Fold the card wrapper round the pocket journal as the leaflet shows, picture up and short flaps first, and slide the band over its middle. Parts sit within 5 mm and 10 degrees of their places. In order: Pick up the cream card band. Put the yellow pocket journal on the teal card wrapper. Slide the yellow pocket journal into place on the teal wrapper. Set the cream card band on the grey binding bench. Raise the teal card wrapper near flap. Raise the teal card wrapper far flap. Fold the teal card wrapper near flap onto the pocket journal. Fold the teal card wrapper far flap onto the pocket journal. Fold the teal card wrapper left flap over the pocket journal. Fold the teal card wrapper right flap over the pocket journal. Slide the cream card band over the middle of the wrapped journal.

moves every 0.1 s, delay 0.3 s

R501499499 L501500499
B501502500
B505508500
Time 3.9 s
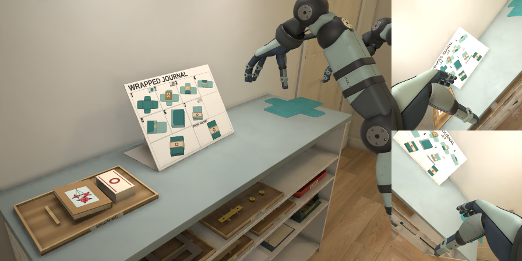C524 R620568508500600500433500574081t513490603i518589604m503589605r489590602e681553446 L546551447500600500567500426081t513510603i518411604m503411605r489410602e593560388

B510516500
R496500498 B514525500
B518532500
B522539500
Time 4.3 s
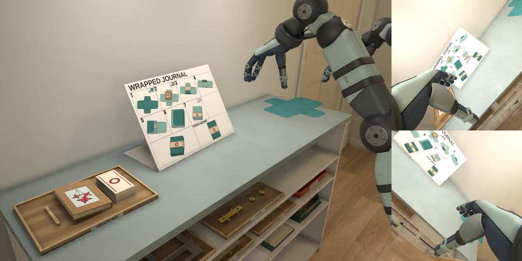C524 R619568508500600500433500574081t513490603i518589604m503589605r489590602e679553446 L545550446499600500567500426081t513510603i518411604m503411605r489410602e591560388

B526545500
B529550500
B532555500
B534558500
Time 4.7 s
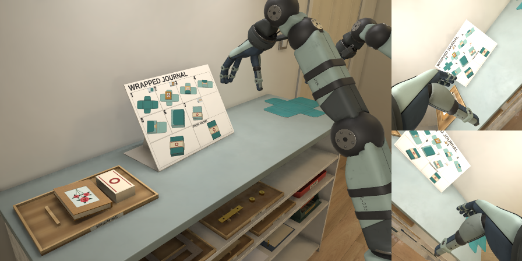C524 R601568504500600500433500574081t513490603i518589604m503589605r489590602e664553443 L527551443500600500567500426081t513510603i518411604m503411605r489410602e576560385

B534560500
B535561500
B535560500
B534559500
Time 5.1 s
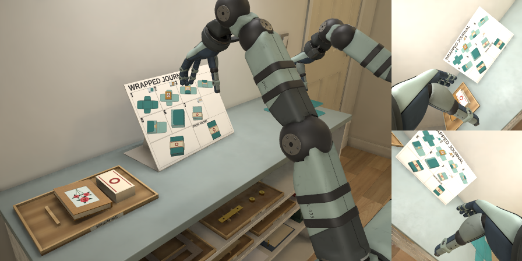C524 R570568498500600500433500574081t513490603i518589604m503589605r489590602e631553435 L496551436500600500567500426081t513510603i518411604m503411605r489410602e543560378

B532557500
B530553500
B528549500
B525543500
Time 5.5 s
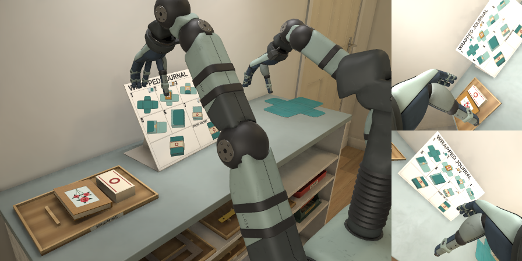C524 R545568492500600500433500574081t513490603i518589604m503589605r489590602e609553431 L471551430500600500567500426081t513510603i518411604m503411605r489410602e521560373

B521536500
B517529500
B513521500
B508514499
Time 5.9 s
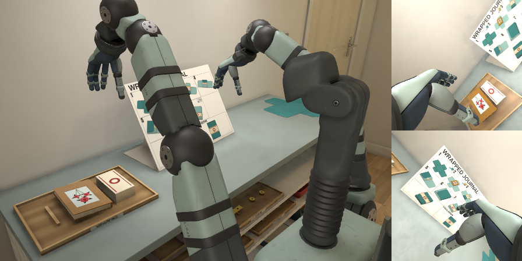C524 R522568487500600500433500574081t513490603i518589604m503589605r489590602e585553425 L448551425500600500567500426081t513510603i518411604m503411605r489410602e497560367

hold
hold
L503499499
hold
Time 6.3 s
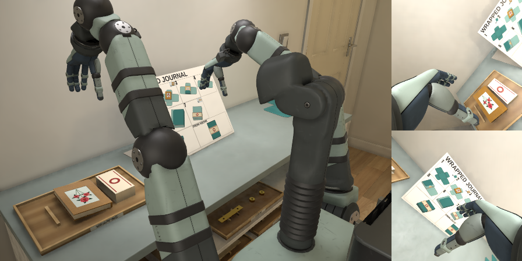C524 R513568485500600500433500574081t513490603i518589604m503589605r489590602e574553423 L439551424500600500567500426081t513510603i518411604m503411605r489410602e486560365

hold
hold
hold
hold
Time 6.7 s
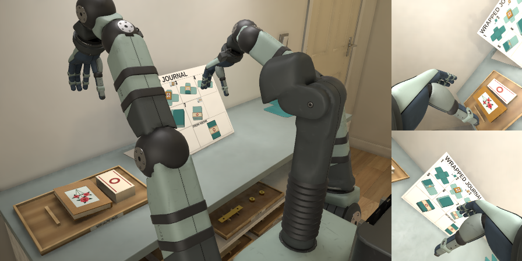C524 R514568485500600500433500574081t513490603i518589604m503589605r489590602e574553423 L440551424500600500567500426081t513510603i518411604m503411605r489410602e486560365

hold
R500500499
L500501499e503495497
Le506490494
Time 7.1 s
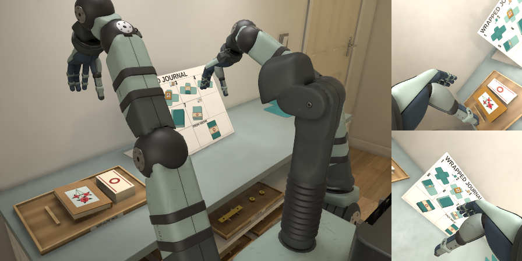C524 R513568485500600500433500574081t513490603i518589604m503589605r489590602e574553423 L439551424500600500567500426081t513510603i518411604m503411605r489410602e486560365

Re506493503 Le508487493
R502500499e507492504 Le507486492
Re507490504 Le507484491
Re508489505 Le507482490
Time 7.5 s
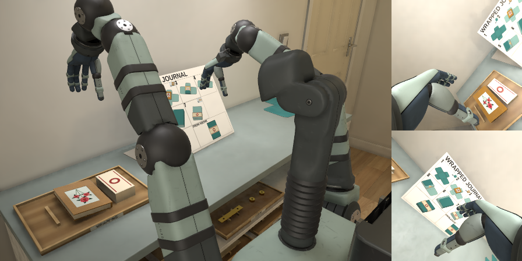C524 R513568485500600500433500574081t513490603i518589604m503589605r489590602e575552423 L439551424500600500567500426081t513510603i518411604m503411605r489410602e487558364

Re509488507 Le506480489
Re510487509 Le505479488
Re510486510 Le503478488
Re511485510 Le502477488
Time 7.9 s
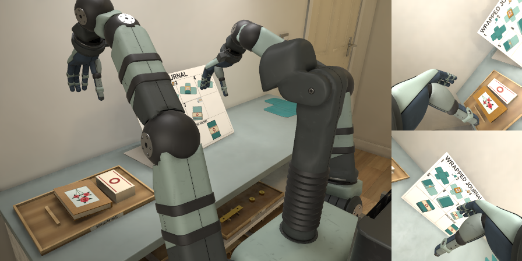C524 R513568485500600500433500574081t513490603i518589604m503589605r489590602e578548424 L439551424500600500567500426081t513510603i518411604m503411605r489410602e491551359

Re511484510 Le501477487
Re511484510 Le499476487
Re510483510 Le498476488
Re510483510 Le496477489
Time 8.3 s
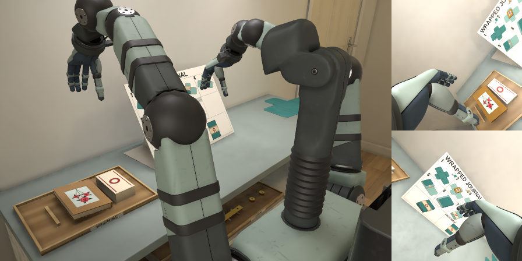C524 R513568485500600500433500574081t513490603i518589604m503589605r489590602e583541428 L439551424500600500567500426081t513510603i518411604m503411605r489410602e493542354

Re509483510 L501500499e494478490
Re507484509 Le492479491
R500500499e506484509 Le490480492
Re506484509 Le490480493
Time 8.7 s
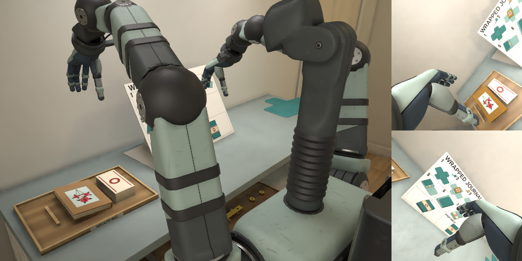C524 R513568485500600500433500574081t513490603i518589604m503589605r489590602e589532433 L439551424500600500567500426081t513510603i518411604m503411605r489410602e492529347

Re505484509 Le491480493
Re504484509 Le492480493
Re504484509 Le492480494
Re503484509 Le492480495
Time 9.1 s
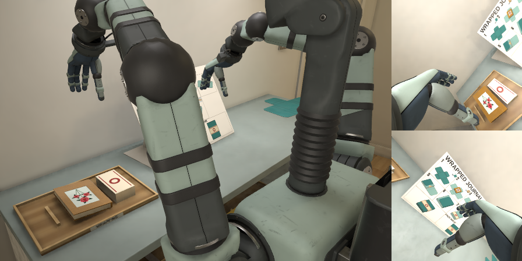C524 R513568485500600500433500574081t513490603i518589604m503589605r489590602e591527436 L439551424500600500567500426081t513510603i518411604m503411605r489410602e489522344

Re503484509 Le492481496
Re502484508 Le492481496
Re501484508 Le492482497
Re501484508 Le492482498
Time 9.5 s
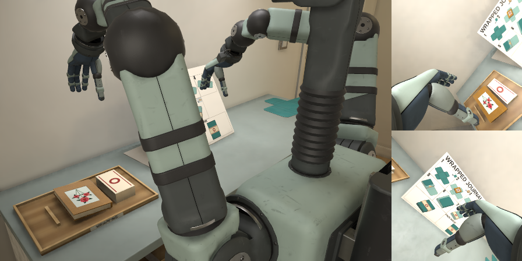C524 R513568485500600500433500574081t513490603i518589604m503589605r489590602e594518440 L439551424500600500567500426081t513510603i518411604m503411605r489410602e485511340

Re500485509 Le492482498
Re500485509 Le492482499
Re499486507 Le493484500
Re499489506 Le495487501
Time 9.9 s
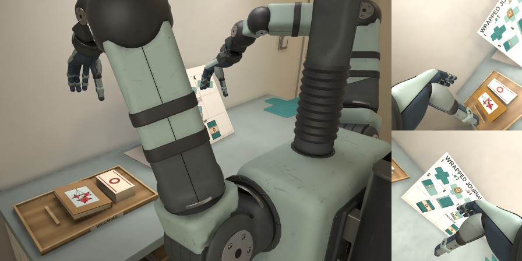C524 R513568485500600500433500574081t513490603i518589604m503589605r489590602e595511443 L439551424500600500567500426081t513510603i518411604m503411605r489410602e482503338

Re499492505 Le496490501
R501498499e499493504 L500498498e496492501
hold
Re498496502 Le497495502
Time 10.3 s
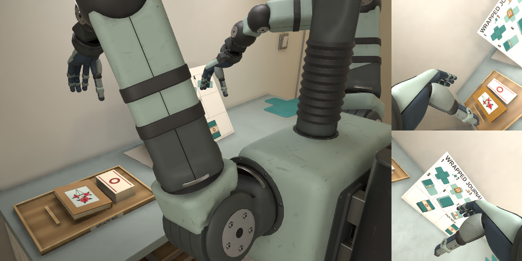C524 R513568485500600500433500574081t513490603i518589604m503589605r489590602e595507445 L439551424500600500567500426081t513510603i518411604m503411605r489410602e480498338

L501499499
hold
hold
hold
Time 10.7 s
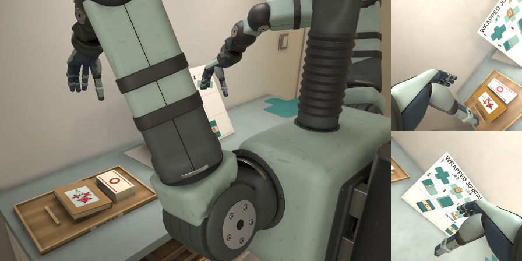C524 R513568485500600500433500574081t513490603i518589604m503589605r489590602e595505446 L439551424500600500567500426081t513510603i518411604m503411605r489410602e479496338

hold
Rt500497499i500504498m500502499
Rt500490495i500512494m500508496r500505498
Rt498484491i500515491m500512493r500509495
Rt498484489i500517489m500518488r500516489
Rt500488490i500514489m500513490r500516488
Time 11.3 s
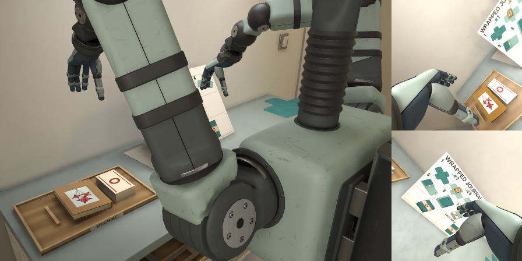C524 R513568485500600500433500574081t512488603i518590604m503591605r489590602e595504446 L439551424500600500567500426081t513510603i518411604m503411605r489410602e479495338

Ri500507494m500509493
Ri500505494r500506495
Ri500504495
Rt501500499
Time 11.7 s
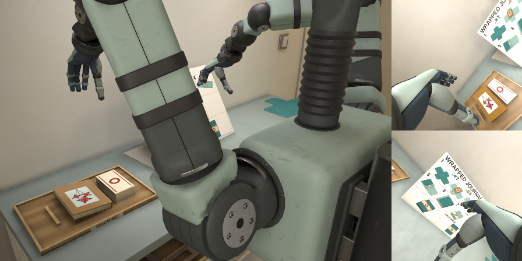C524 R513568485500600500433500574081t512470591i517606595m503608593r489607591e595504446 L439551424500600500567500426081t513510603i518411604m503411605r489410602e479495338

Lt500502500i500497499m500499500
Lt500508496i500491495m500494497r500497499
Lt499514492i500486492m500490494r500492496
Lt498516489i500483488m500483489r500484490
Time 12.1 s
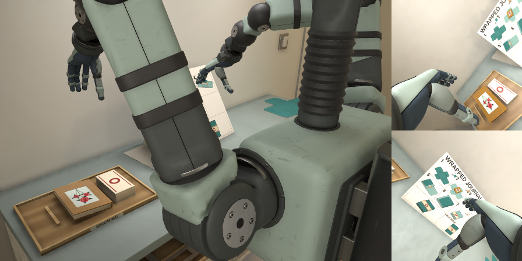C524 R513568485500600500433500574081t513469589i517610590m503611591r489611588e595504446 L439551424500600500567500426081t513510603i518411604m503410605r489410602e479495338

Lt500513489i500486489m500488491r500483488
Lm500491493
Li500494494m500494495r500494494
Li500498497m500496497
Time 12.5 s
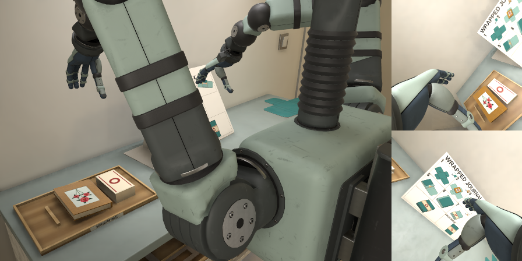C524 R513568485500600500433500574081t513469589i518610590m503611591r489611588e595504446 L439551424500600500567500426081t511528593i518394595m503395596r489395593e479495338

hold
Re500503507
R500499498e501509514
Re501513517
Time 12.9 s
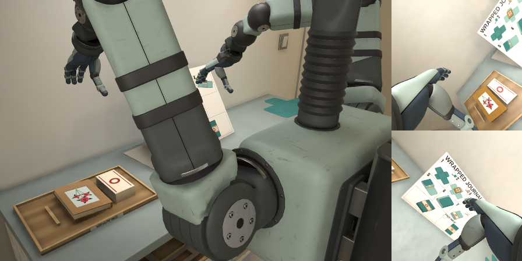C524 R513568485500600500433500574081t513469589i518610590m503611591r489611588e595504446 L439551424500600500567500426081t512531589i518390590m503389591r489389588e479495338

Re501514516
R499499498e499511512 L499499499500499500500
R497500496 L497500498500498500500
R491501492 L494502496500495500500
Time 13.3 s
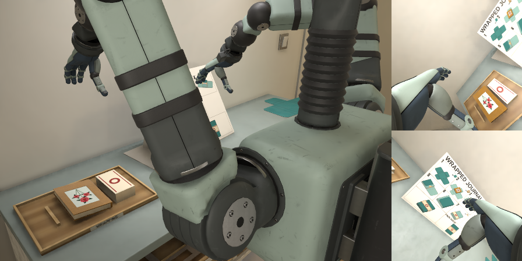C524 R513568485500600500433500574081t513469589i517610590m503611591r489611588e596508451 L439551424500600500567500426081t512531589i518390590m503389591r489389588e479495338

R484503487 L490503494500491500500
R478505484 L486504493500488500500
R473506481 L482505493500486500500
R471507479 L481506493500484500500
